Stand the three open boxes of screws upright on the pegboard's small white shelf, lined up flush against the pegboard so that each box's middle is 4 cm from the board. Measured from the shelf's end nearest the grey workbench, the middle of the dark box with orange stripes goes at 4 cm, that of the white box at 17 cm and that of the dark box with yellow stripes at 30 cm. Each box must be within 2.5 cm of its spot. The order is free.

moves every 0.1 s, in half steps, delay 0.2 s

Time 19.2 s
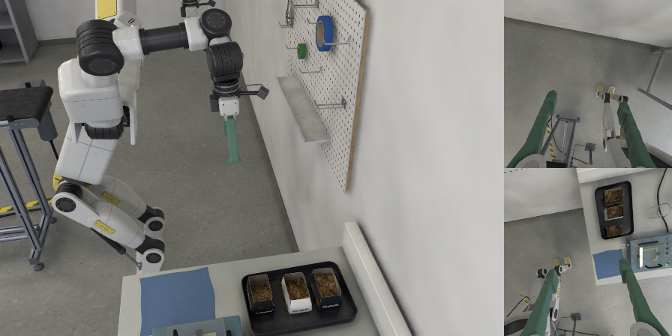C536 R482674515501600500515500401124e408600516 L434687740500600500515500401124e365604769

hold
R497508492500500498500
R493520483501500494500e469508473
R486536466502500488500e445518448
R480550453503500481500e423530430
R476560443504500477500e415552413
R476566439504500475500e414570407
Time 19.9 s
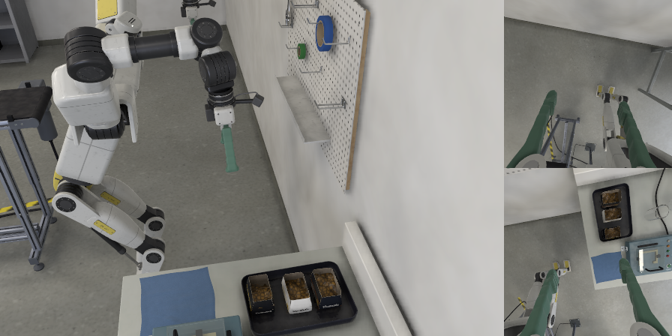C536 R480680510507600501515500401124e402602511 L434687740500600500515500401124e365604769

R478568439504500475500e411568426
R478566443502500475500e411550452
R477562445502500477500e415552462
R477558447502500477500e420564459
R477562445503500479500e426572460
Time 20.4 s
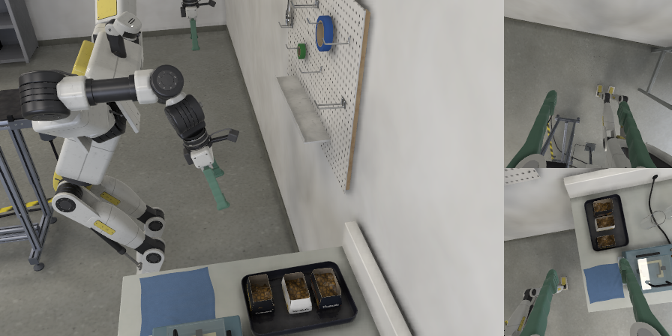C536 R474697494529596504515500401124e378617491 L434687740500600500515500401124e365604769

R480566442502502477500e428572467
R484574442502502477500e431570477
R489578445502500477500
R495584448503500479500
R507588454501502482500
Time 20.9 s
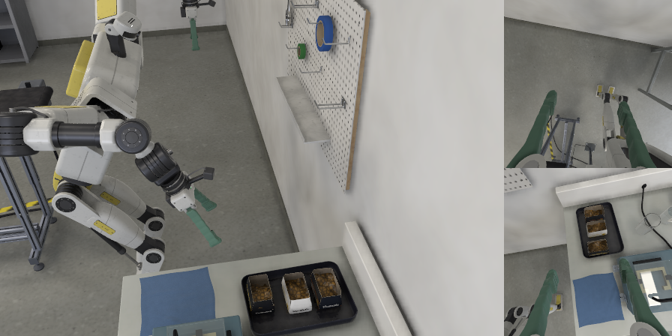C536 R469716479548587508515501401124e358636481 L434687740500600500515500401124e365604769

R518592461501502484500
R530592471502502486500
R539590479500500490500
R543582489499500494500
R544570497499502496500
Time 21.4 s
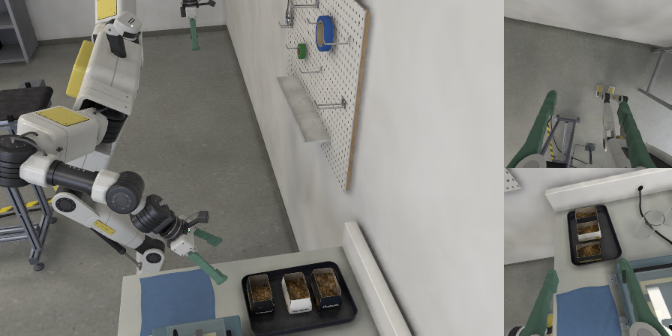C536 R473740469561578510515501401124e354652476 L434687740500600500515500401124e365604769

R541556501
R533544503
R525532502
R516522501
R508512501
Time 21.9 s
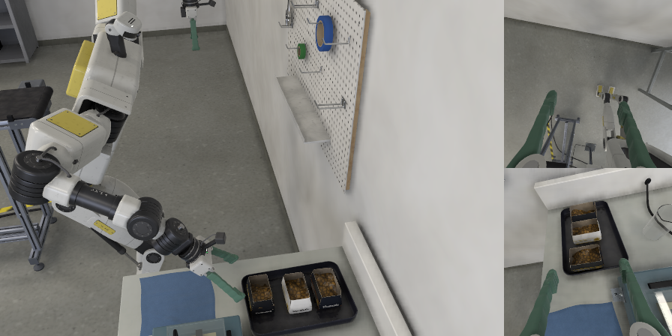C536 R484755469563577510515500401124e366661471 L434687740500600500515500401124e365604769

R504506501
hold
hold
R513512506
R529526513
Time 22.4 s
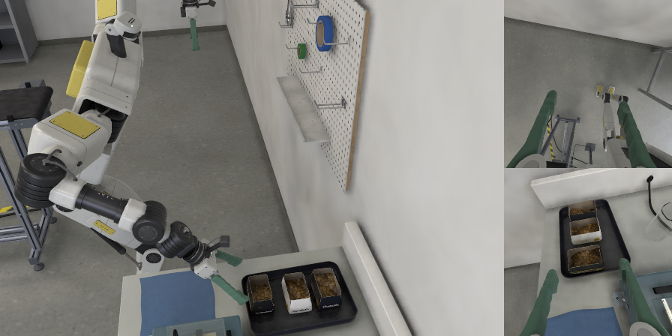C536 R486758469563577509514500401124e370663470 L434687740500600500515500401124e365604769

R543544517500498500500
R551554516
R547554513
R538544508
R527532504
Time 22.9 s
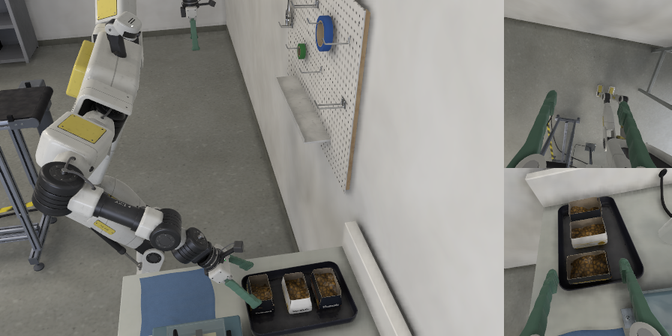C536 R495768473563577510516501401124e379668469 L434687740500600500515500401124e365604769

R519522503
R511510502
R502504502
hold
R498500500500500500463
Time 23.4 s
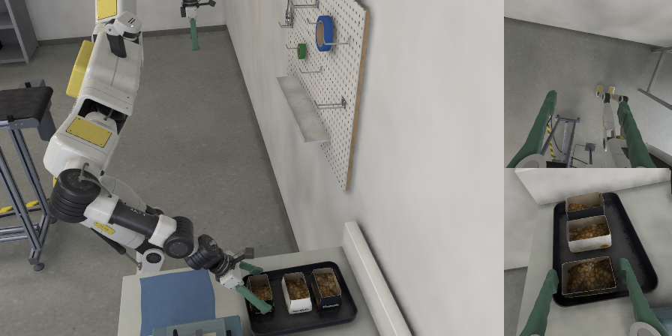C536 R501774474563577510515500401124e387674469 L434687740500600500515500401124e365604769

hold
R500500500
hold
hold
hold
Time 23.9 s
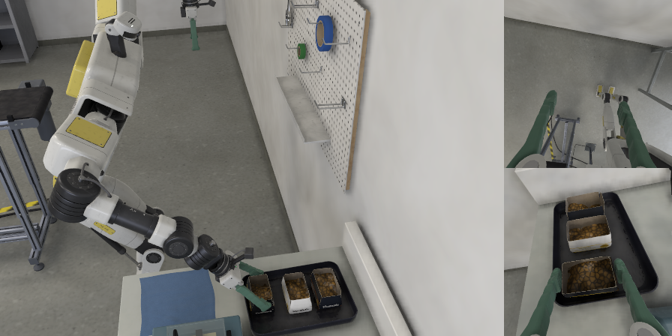C536 R501774474563577510515500401103e387674469 L434687740500600500515500401124e365604769

hold
hold
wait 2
R500482498
R500460500
R505428507500500498500
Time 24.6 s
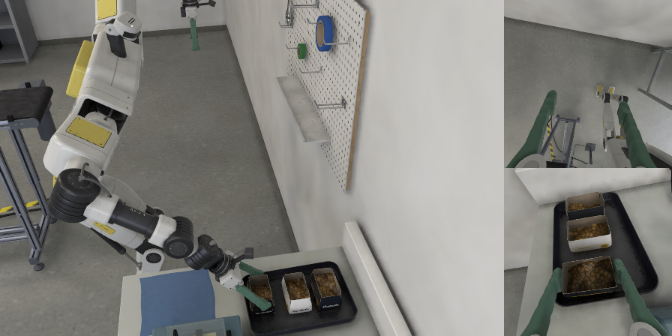C536 R501775474563577510515500401102e387674469 L434687740500600500515500401124e365604769

R503408518e467488499
R504402536e474490500
R509408555
R512424575
R519432588
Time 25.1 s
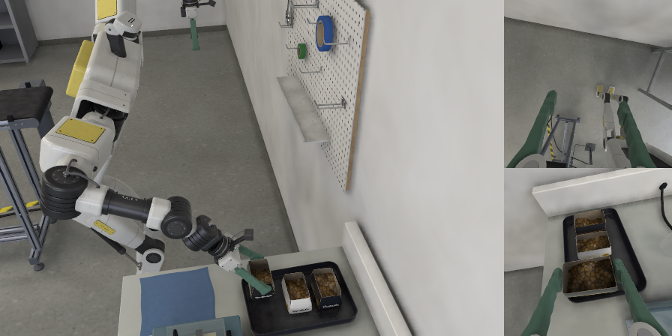C536 R502757477563577509515500401102e381670469 L434687740500600500515500401124e365604769

R518442594
R518444596
R518444596
R516444597
R516446597
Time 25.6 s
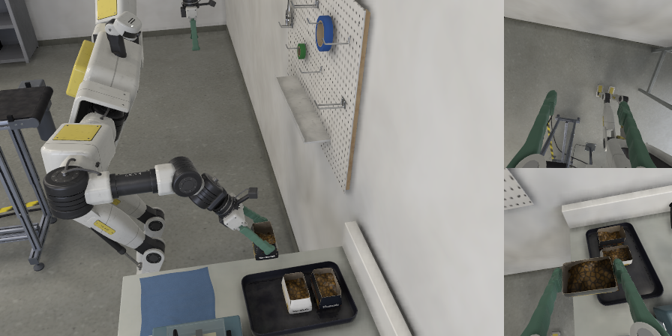C536 R505740500563577509515500401102e386671469 L434687740500600500515500401124e365604769

R516450599
R517452601
R516454597
R515464579e588514530
R510476557500500500500e565504526
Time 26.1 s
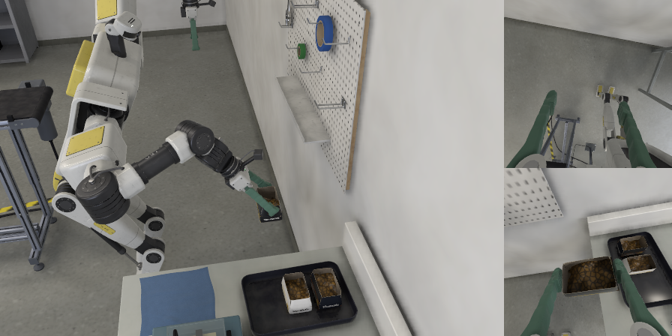C536 R509727525563577509515500401102e406678472 L434687740500600500515500401124e365604769

R506480548e550494522
R506482546e542478519
R506480548e537464518
R507480552e540458522
R508480558e543456527 Le502502500
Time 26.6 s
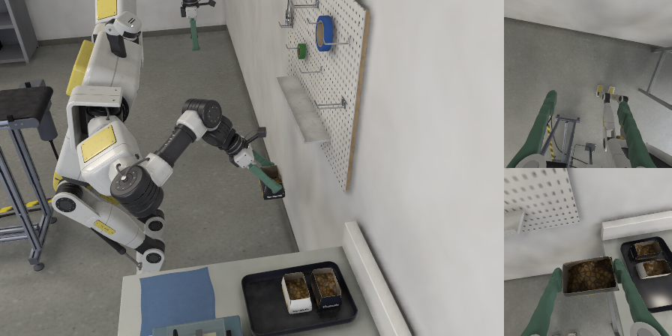C536 R512720541563577509515500401102e424678479 L434687740500600500515500401124e365604769

R508478561e544452533
R508476574e554446544
R509472592e564438558
R511472606e567424572
R512474609e560412583
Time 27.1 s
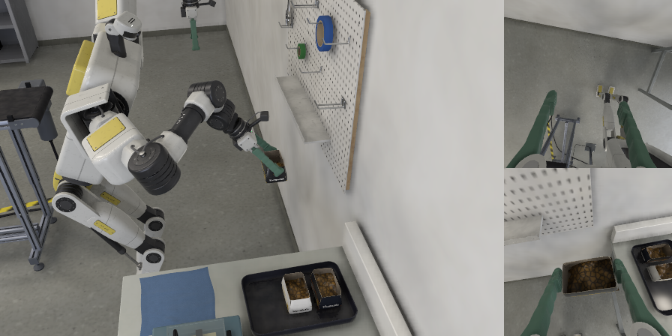C536 R515715557563577509515500401102e436666487 L434687740500600500515500401124e365604769

R512476608e550406591
R511480606e540410597
R511482606e537426599
R510484606e535442602
R510488606e533458602
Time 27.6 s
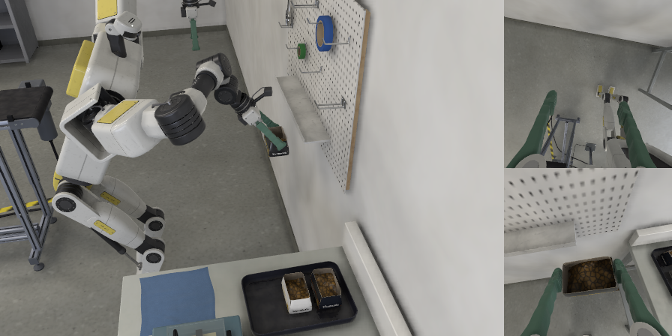C536 R519710586563577509514500401102e452643510 L434687740500600500515500401124e365604769

R511488604e547502598
R511490604e558542594
R513490605e547532598
R513492603e527506601
R509488604e514492599
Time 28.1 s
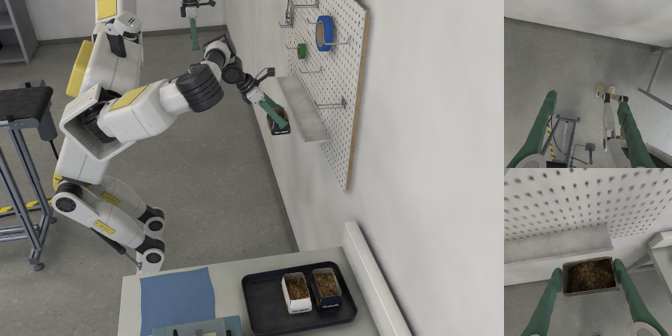C536 R522707614563577509515500401102e464639537 L434687740500600500515500401124e365604769

R505490592e509494588
R505490576e502494575
R503494554
R502494536
R501494520
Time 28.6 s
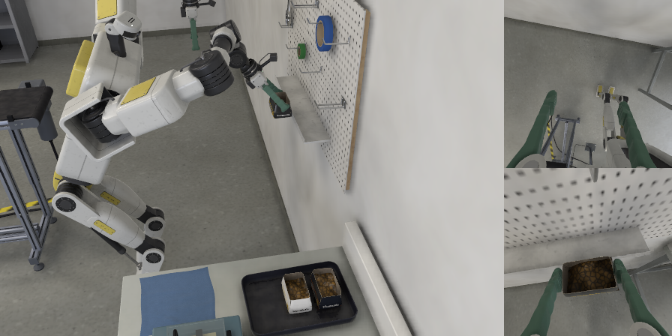C536 R525705640563577509515500401102e468639563 L434687740500600500515500401124e365604769

hold
hold
hold
hold
hold
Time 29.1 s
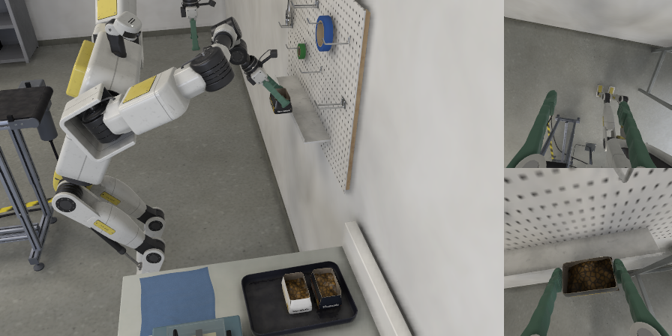C536 R525705645563577509515500401102e468639568 L434687740500600500515500401124e365604769

R509498515e494490515
R519500531e491486534
R533502549e496502551
R543504562e499514565
R547506565
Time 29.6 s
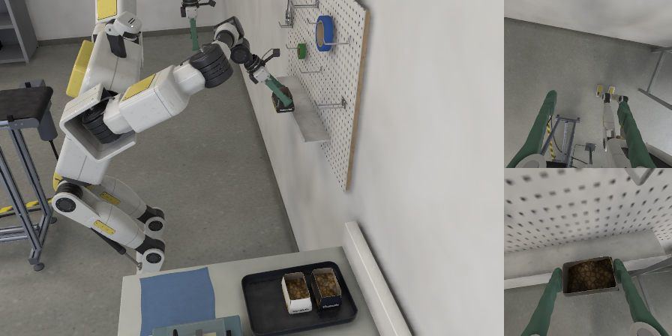C536 R529706649563577509515500401102e467638572 L434687740500600500515500401124e365604769

R547502563
R540502556
R535504551
R531508541
R529514530
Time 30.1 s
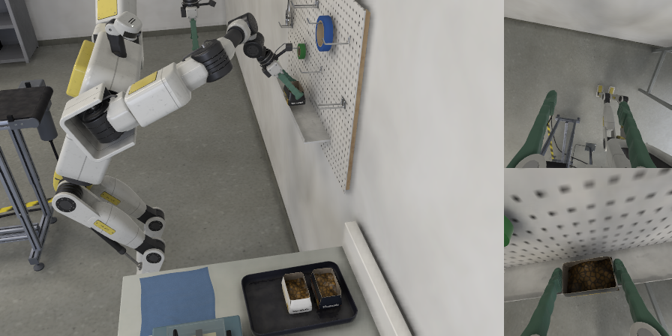C536 R541708665563577509515500401102e466643590 L434687740500600500515500401124e365604769

R523520516e504532524
R515520508
R508518501
R504512499
hold
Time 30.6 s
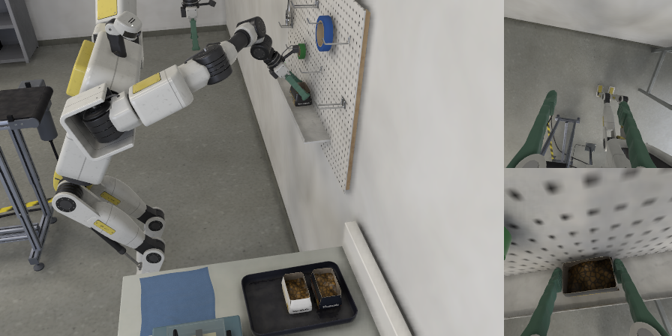C536 R547713671563577509515500401102e465650600 L434687740500600500515500401124e365604769

hold
hold
R500498500500500500500
hold
hold
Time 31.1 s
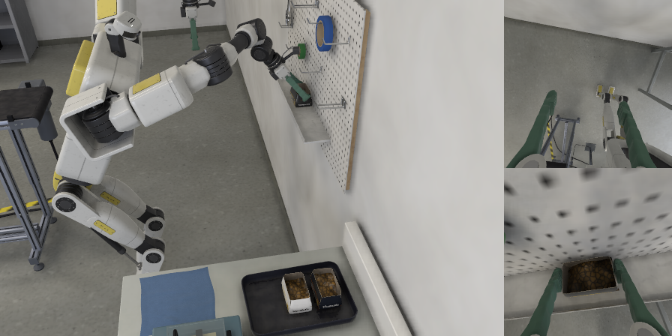C536 R547713671563577510515500401102e466651600 L434687740500600500515500401124e365604769

hold
R502502500500500500514
R500502500500500500512
R500504500
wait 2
R500500500
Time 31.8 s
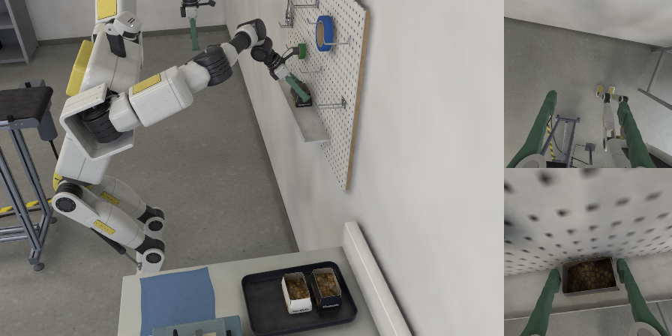C536 R547714671563577510515500401114e466651600 L434687740500600500515500401124e365604769

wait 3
R488486498
R473470494500500500509
R457452483
R444446471e495448458
R443458449e495440436
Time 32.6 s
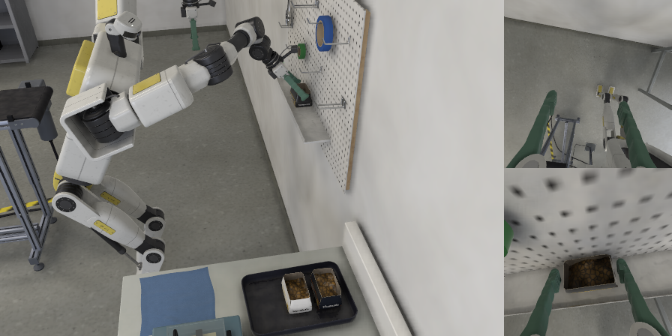C536 R545711671563577510515500401116e466649598 L434687740500600500515500401124e365604769

R447476428e499448421
R455490410e495448410
R461496399e488448403
R468500394
R476502391
